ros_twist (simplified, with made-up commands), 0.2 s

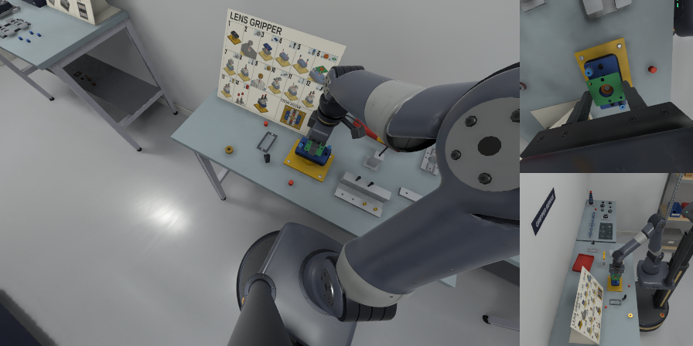R 386 205 102, 0 0 -100, -100 -1 0, 57. Base. Head 30 64. Camera -6 185 611, 38 22 -90, 50 -87 0

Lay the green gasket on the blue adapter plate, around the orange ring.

twist: {linear: {x: -0.005, y: -0.001, z: -0.024}, angular: {x: 0.00, y: 0.00, z: -0.02}}
gripper: {position: 0.055}
cmd_vel: {linear: {x: 0.000, y: 0.000}, angular: {z: 0.00}}
head: {pan: 0.00, tilt: 0.00}
